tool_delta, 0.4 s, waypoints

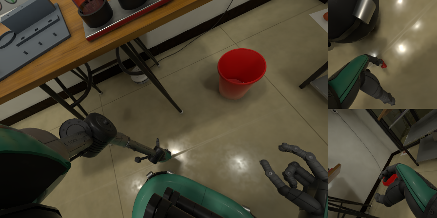R 165 386 27, -55 13 82, 83 0 56, 42, tips 14 19 124, 24 75 125, 6 75 125, -10 40 66, -21 39 60. L -225 870 125, -17 71 69, -16 -71 69, 96, tips 15 12 123, 24 -104 125, 7 -106 126, -10 -40 66, -22 -39 60. Base. Head 27 39. Camera 961, -21 89 39, 97 23 0

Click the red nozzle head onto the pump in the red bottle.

Rt500500500i500500500m500500500r500500500l501500500 L496496521503498502500t500499500i500498500m500500500r500500500l500500500
